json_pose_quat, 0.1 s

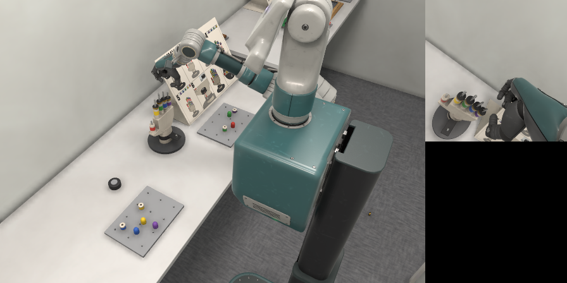R 591 -313 1013, 2 -2 -100, 100 -3 2, 20, tips 17 22 107, 17 71 108, 7 44 74, -10 40 66, -21 39 59. Base. Camera -84 523 1809, 35 -60 -71, -86 -50 0
{"arm": {"position": [0.591, -0.313, 1.013], "rotation": [0.015, 0.718, 0.696, 0.002], "gripper": 0.020, "thumb": [0.017, 0.022, 0.107], "index": [0.017, 0.071, 0.108], "middle": [0.007, 0.044, 0.074], "ring": [-0.010, 0.040, 0.066], "little": [-0.021, 0.039, 0.059]}, "base": [0.000, 0.000, 0.000]}

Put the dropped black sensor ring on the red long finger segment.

{"arm": {"position": [0.561, -0.299, 1.029], "rotation": [0.014, 0.717, 0.696, 0.001], "ring": [-0.010, 0.040, 0.065]}}
